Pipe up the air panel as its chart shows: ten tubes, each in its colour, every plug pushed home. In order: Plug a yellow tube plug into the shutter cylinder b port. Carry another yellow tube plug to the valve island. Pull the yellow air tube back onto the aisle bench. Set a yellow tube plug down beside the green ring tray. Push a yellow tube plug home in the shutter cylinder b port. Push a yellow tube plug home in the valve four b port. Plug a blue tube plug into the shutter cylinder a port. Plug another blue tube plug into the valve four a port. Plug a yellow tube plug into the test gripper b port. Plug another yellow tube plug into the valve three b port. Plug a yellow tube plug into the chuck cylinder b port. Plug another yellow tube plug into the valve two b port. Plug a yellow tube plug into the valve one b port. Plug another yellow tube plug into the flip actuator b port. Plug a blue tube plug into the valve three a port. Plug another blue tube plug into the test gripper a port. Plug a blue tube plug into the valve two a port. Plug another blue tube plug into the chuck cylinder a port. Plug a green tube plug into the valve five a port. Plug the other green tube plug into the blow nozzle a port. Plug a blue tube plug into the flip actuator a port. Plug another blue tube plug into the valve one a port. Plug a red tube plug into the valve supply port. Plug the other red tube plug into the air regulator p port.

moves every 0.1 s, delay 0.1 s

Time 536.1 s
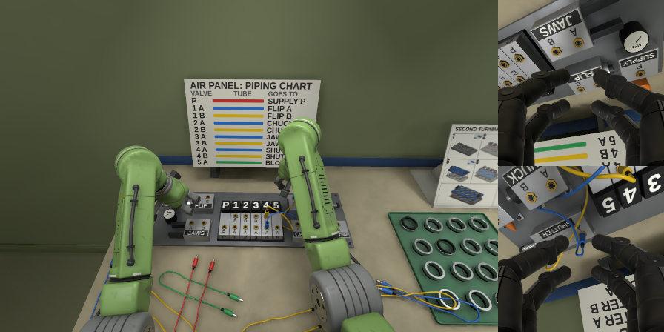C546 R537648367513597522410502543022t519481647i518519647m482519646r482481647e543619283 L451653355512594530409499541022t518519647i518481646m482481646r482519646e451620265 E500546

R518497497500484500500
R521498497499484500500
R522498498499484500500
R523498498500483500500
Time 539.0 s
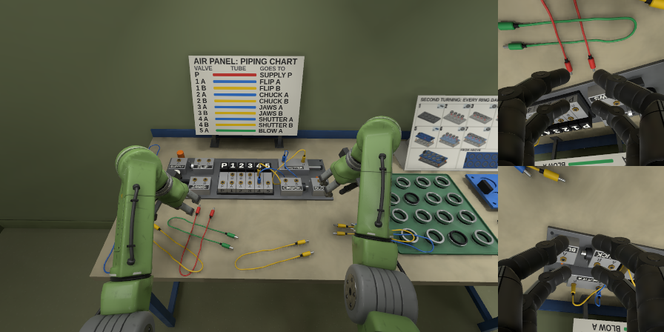C545 R565647366496597523403502475022t519481647i518519647m482519646r482481647e558621285 L451652355512594531409499541022t518519647i518481646m482481646r482519646e450620266 E500546

hold
hold
hold
hold
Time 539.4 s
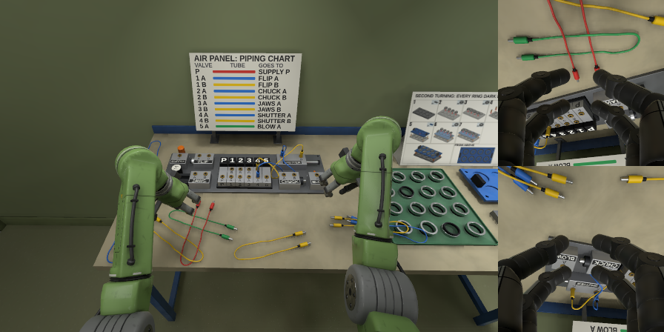C545 R565646366496597523403502475022t519481647i518519647m482519646r482481647e558621285 L451652355512594531409498541022t518519647i518481646m482481646r482519646e450620266 E500546

hold
hold
hold
hold
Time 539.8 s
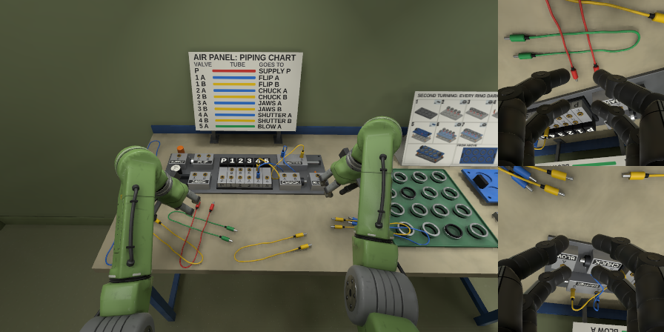C546 R565647365496597523403502475022t519481647i518519647m482519646r482481647e558621283 L451652354512594531409499541022t518519647i518481646m482481646r482519646e450620264 E500546

hold
L504501501500497498500t500498500i500501500m500501500r500499500
L509500499500494496500t500497499i500503499m500503499r500497499e501503499
L515500497499491493500t500491497i500513496m500513496r500488496
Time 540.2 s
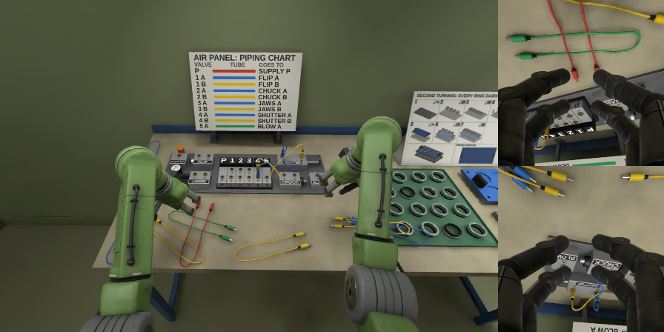C546 R566647366496597523403502475022t519481647i518519647m482519646r482481647e558621283 L452653355513594531408500540022t518519647i518481646m482481646r482519646e451620264 E500546

Re500499501 L519501497499488491500t500498500i500502500m500502500r500498500e502506498
L521501498499487490500t500494498i500509497m500509497r500492497
L522502498499487490500t500504501i500494502m500495502r500505502
L522503498498487489500t500504501i500495502
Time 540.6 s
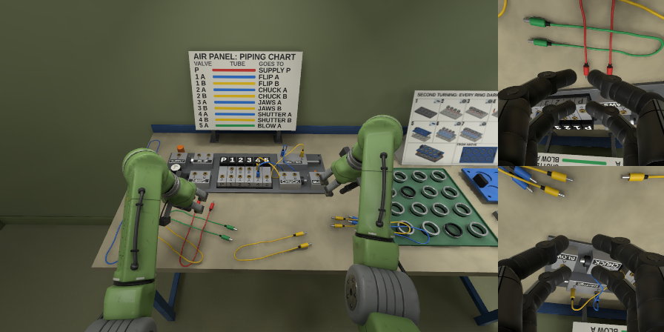C546 R565646366496597523403502475022t519481647i518519647m482519646r482481647e558620283 L460652354518593532404511524009t518513645i518488645m482488645r482513644e451621263 E500546

L522503498497486488500t500505502
L522503499497487488500
L522503498497487489500
L522503497496488488500
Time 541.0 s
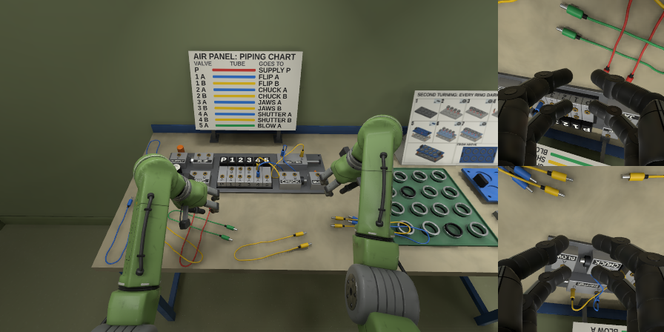C546 R565646366496597523403502475022t519481647i518519647m482519646r482481647e558620283 L470654353527591533404527505018t518517647i518484647m482484646r482517646e452621261 E500546

L521503498496488488500
L520504498495488488500
L520504498495488488500
L520503498495489488500
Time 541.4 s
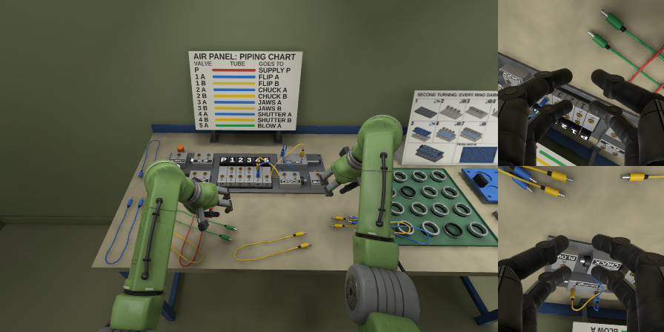C546 R565646366496597523403502475022t519481647i518519647m482519646r482481647e558620283 L480656352536588533410542485018t518517647i518483647m482483646r482517646e453622260 E500546

L521504498494489488500
L521504498494489488500
L520504498493489488500
L519504498493490488500
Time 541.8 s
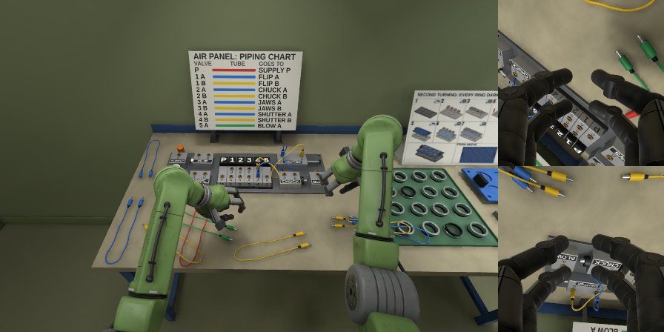C546 R565646366496597523403502475022t519481647i518519647m482519646r482481647e558620283 L490658351545584532423554467018t518517647i518483647m482483646r482517646e454622259 E500546

L519504498493490488500
L519505498492490488500
L519505498491490488500
L519504498492491488500
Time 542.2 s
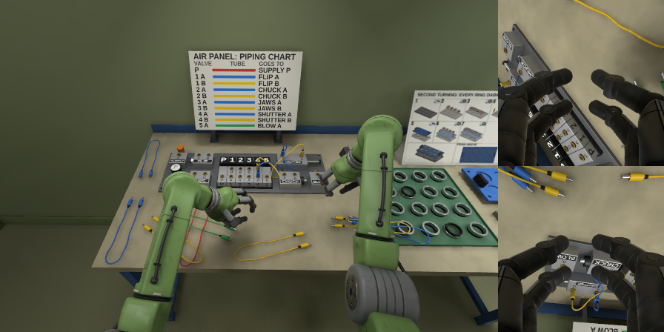C546 R565646366496597523403502475022t519481647i518519647m482519646r482481647e558620283 L499659351554579530439561450018t518517647i518483647m482483646r482517646e454622259 E500546

L519505497492491488500
L519505497491491488500
L519505498490491488500
L518506498490492488500
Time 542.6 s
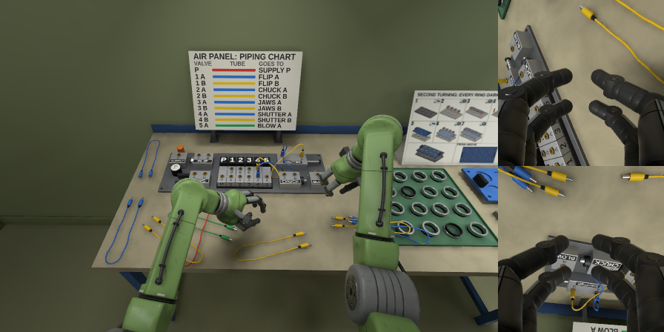C546 R565646366496597523403502475022t519481647i518519647m482519646r482481647e558620283 L508661350563572528457563435018t518517647i518483647m482483646r482517646e455623259 E500546

L518506498490493488500
L518506498490493488500
L518507498489493488500
L518507497489493488500
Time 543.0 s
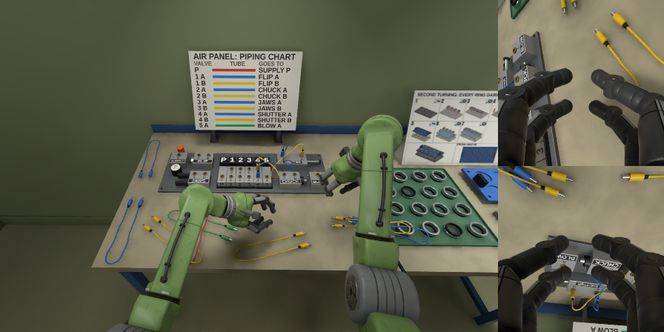C546 R565646366496597523403502475022t519481647i518519647m482519646r482481647e558620283 L517663350572565525475557422018t518517647i518483647m482483646r482517646e456624260 E500546

L517507497489494489500
L517507497488494489500
L517507497488494488500
L517509496488495488500
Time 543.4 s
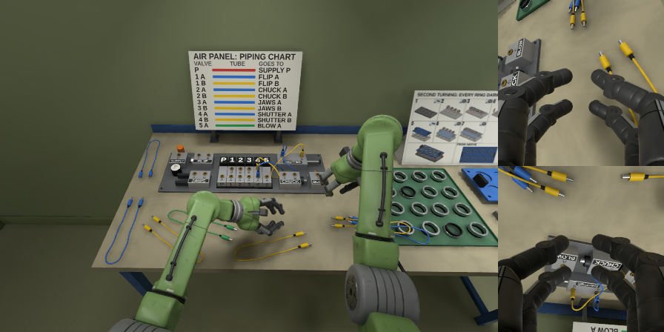C546 R565646366496597523403502475022t519481647i518519647m482519646r482481647e558620283 L525665349579557522492545411018t518517647i518483647m482483646r482517646e457625263 E500546

L517509497488495489500
L517508497488495489500
L516509497488496489500
L516509497487496488500
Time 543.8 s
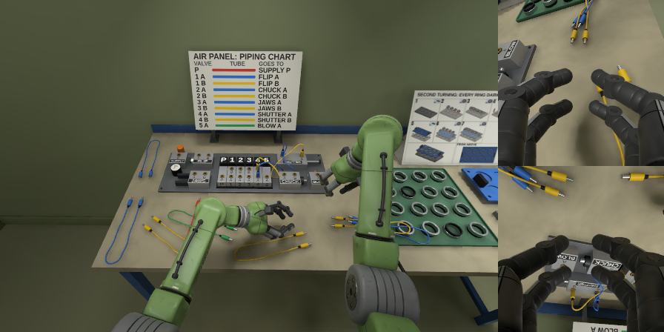C546 R565646366496597523403502475022t519481647i518519647m482519646r482481647e558620283 L532668349586547519505529404018t518517647i518483647m482483646r482517646e458627265 E500546

L516509497487496489500
L515509497488497490500
L514508497490498491500
L510506498492498492500
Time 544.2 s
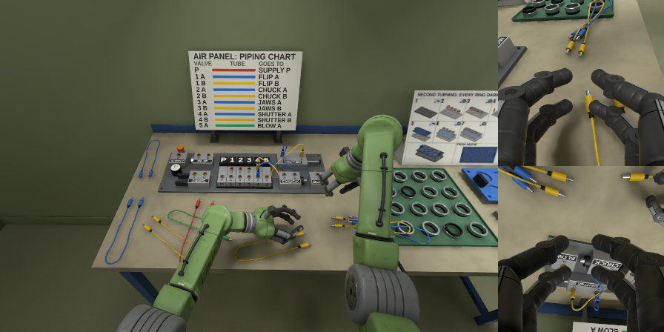C546 R565646366496597523403502475022t519481647i518519647m482519646r482481647e558620283 L539671348592536515513509401018t518517647i518483647m482483646r482517646e460629269 E500546

L507504498494499494500
L503501498497499497500
hold
L500499498500500500500
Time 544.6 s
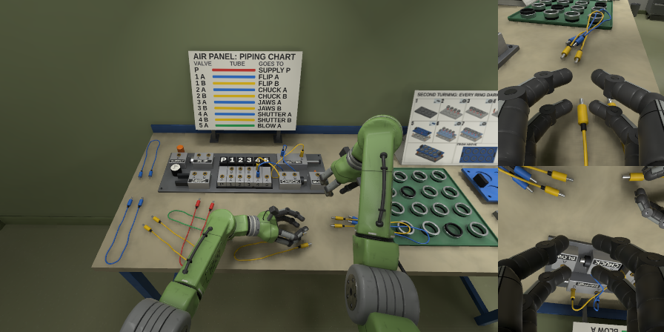C546 R565646365496597523403502475022t519481647i518519647m482519646r482481647e558620283 L542673348594530514515499401018t518517647i518483647m482483646r482517646e461630271 E500546

hold
Le501494503
L499503498500499500500
L498506498
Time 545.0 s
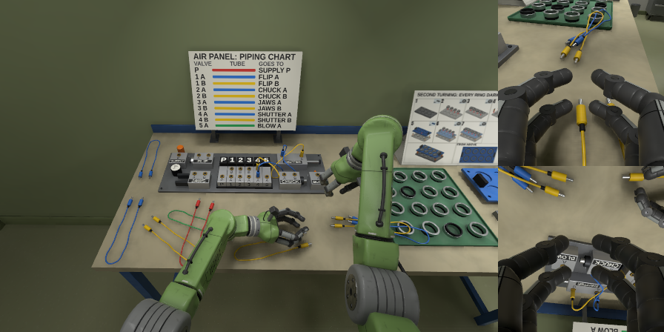C546 R565646366496597523403502475022t519481647i518519647m482519646r482481647e558620283 L543673348594530514515498401018t518517647i518483647m482483646r482517646e461630271 E500546

L498510497500499500500
L499508498
L499509498500499500500
L499508499
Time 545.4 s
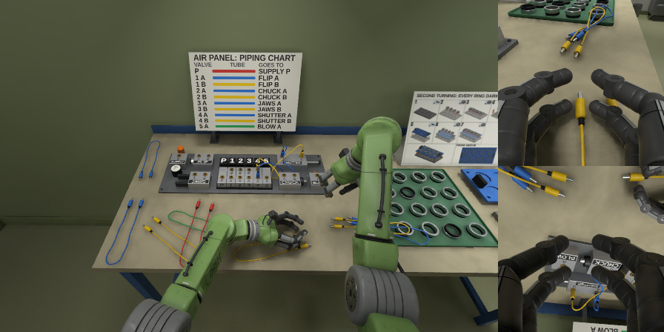C546 R565647366496597523403502475022t519481647i518519647m482519646r482481647e558621283 L542677348594530515516498401018t518517647i518483647m482483646r482517646e461631271 E500546

L500506499
hold
hold
hold
